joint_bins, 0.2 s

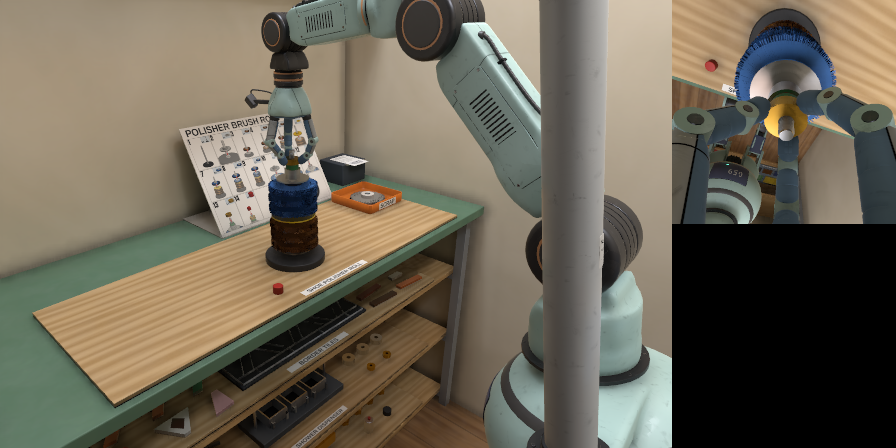R joints 2 27 62 0 81 97, 564 -20 254, -1 0 -100, -15 -99 0, 27, tips 0 -20 146, 22 7 146, -16 14 145. Torso joints 204. Base. Camera -181 671 535, 61 -68 -40, -75 -67 0

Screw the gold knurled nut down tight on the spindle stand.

128 127 129 128 128 161 20 128 128 128 128 129 127 127 127 128 128 128 128 128
